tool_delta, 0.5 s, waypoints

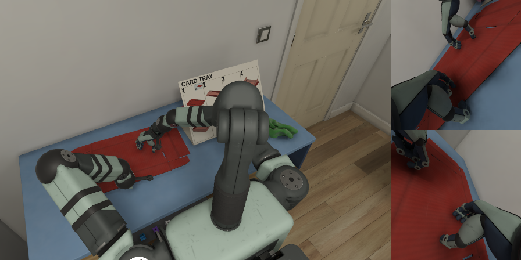R -219 897 772, -1 100 1, -96 -1 27, 48, tips 13 9 104, 18 70 105, 4 69 105, -10 70 102. L -272 909 611, -4 100 7, 41 8 -91, 22, tips 13 -15 92, 14 -61 91, 5 -37 63, -8 -33 55. Base. Camera 911, 0 71 71, 100 0 0

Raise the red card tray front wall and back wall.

R502498508501501500499t503500500i500500500m500500501r500500500 L501494487501500500485t502494498i499500500m500500500r500500500 B500500500
